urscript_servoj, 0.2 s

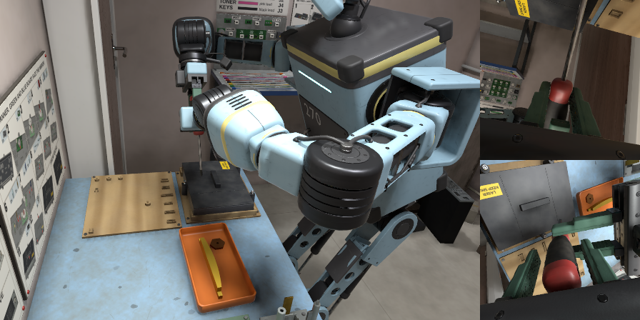R joints 107 40 -69 116 -81 76 -103, 436 -59 1057, 2 53 -85, 2 85 53, 54. L joints 113 37 -91 114 -72 36 157, 432 -38 1036, -2 -82 -57, 100 -2 0, 27. Torso joints 432. Base. Camera 599 758 1399, -30 -82 -48, -95 29 9
servoj([1.8623, 0.6992, -1.2096, 2.0276, -1.4189, 1.3229, -1.7982]) # right
rq_move(129) # right
servoj([1.9673, 0.6387, -1.5833, 1.9946, -1.2626, 0.6355, 2.7348]) # left
rq_move(193) # left
set_torso([0.432])
set_base([0.000, 0.000, 0.0000])

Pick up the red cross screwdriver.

rq_move(222) # right
rq_move(254) # left
